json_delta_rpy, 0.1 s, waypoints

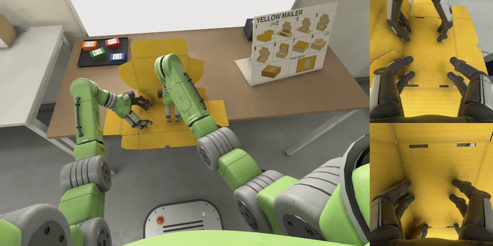R 551 -14 757, 0 1 -100, -100 5 0, 81, tips 18 -48 146, 18 49 146, -18 47 147, -18 -46 146. L 532 98 773, -3 -70 -71, -100 5 0, 73, tips 19 45 147, 18 -44 146, -18 -44 147, -18 45 147. Base. Camera 95 -9 1432, 49 -7 -87, -13 -99 0

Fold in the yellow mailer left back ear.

{"right": {"position": {"x": -2.0, "y": -0.2, "z": -11.3}, "rotation": {"roll": -0.6, "pitch": 0.0, "yaw": -0.1}, "grip": 0.52, "thumb": {"thumb_x": -0.1, "thumb_y": -0.3, "thumb_z": 0.6}, "index": {"index_x": 0.0, "index_y": -4.9, "index_z": 1.0}, "middle": {"middle_x": 0.0, "middle_y": -0.4, "middle_z": -0.3}, "ring": {"ring_x": 0.0, "ring_y": -6.3, "ring_z": 0.7}}, "left": {"position": {"x": 5.1, "y": -22.1, "z": -1.8}, "rotation": {"roll": 0.7, "pitch": 0.0, "yaw": -0.1}, "grip": 0.69, "thumb": {"thumb_x": 0.0, "thumb_y": 5.6, "thumb_z": 0.0}, "index": {"index_x": 0.0, "index_y": -11.2, "index_z": 0.0}, "middle": {"middle_x": 0.0, "middle_y": -6.1, "middle_z": 0.0}, "ring": {"ring_x": 0.0, "ring_y": 5.5, "ring_z": 0.0}}}
